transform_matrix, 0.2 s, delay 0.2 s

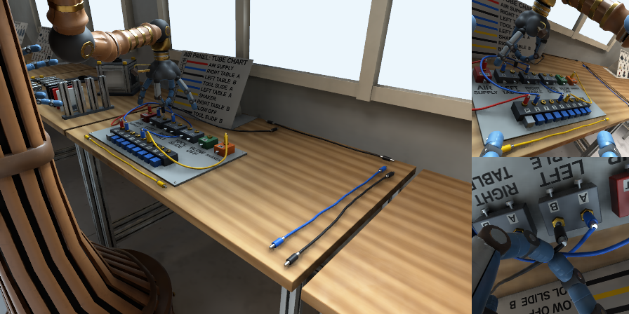R 489 127 103, 0 0 -100, 87 49 0, 0, tips 0 -9 166, 121 0 175, 0 9 166, -121 0 174. L 123 298 244, 84 -55 2, -19 -26 95, 195, tips 0 110 179, 110 0 179, 0 -109 179, -109 0 179. Camera -220 -1006 505, 63 64 -44, 72 -70 0
right matrix: -0.488 0.873 0.003 0.489 0.873 0.488 0.002 0.127 0.000 0.004 -1.000 0.103; gripper: 0.000; thumb: 0.000 -0.009 0.166; index: 0.121 0.000 0.175; middle: 0.000 0.009 0.166; ring: -0.121 0.000 0.174
left matrix: 0.513 -0.189 0.837 0.123 0.795 -0.262 -0.547 0.298 0.323 0.946 0.016 0.244; gripper: 0.195; thumb: 0.000 0.110 0.179; index: 0.110 0.000 0.179; middle: 0.000 -0.109 0.179; ring: -0.109 0.000 0.179

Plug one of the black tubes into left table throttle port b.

right matrix: -0.488 0.873 0.003 0.489 0.873 0.488 0.002 0.127 0.000 0.004 -1.000 0.104; thumb: 0.000 -0.001 0.160; index: 0.121 0.000 0.174; middle: 0.000 0.000 0.159
left middle: 0.000 -0.110 0.179; ring: -0.110 0.000 0.179
